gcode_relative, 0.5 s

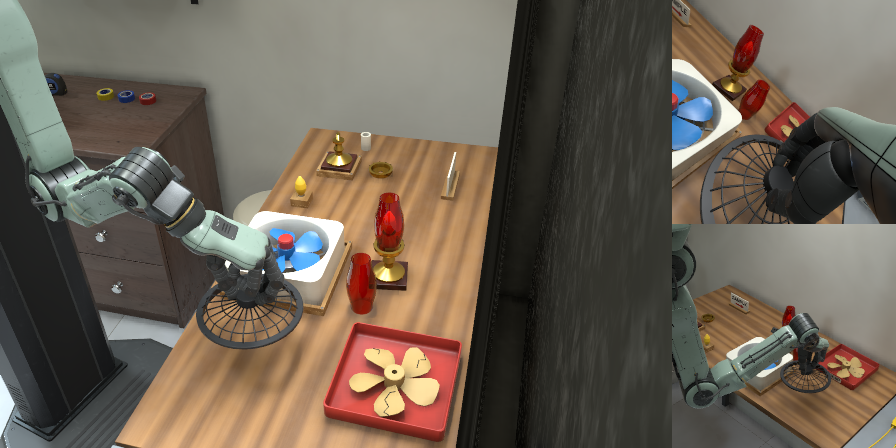R 552 -30 136, 0 0 -100, 91 40 0, 29, tips 20 32 148, 31 80 150, 7 80 149, -14 52 67. Base. Camera 1110 -682 897, -41 69 -60, 88 48 -4

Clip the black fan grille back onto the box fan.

G91 G1 X-28.0 Y103.0 Z19.5 A0.4 B-0.5 C-0.1 S13.7
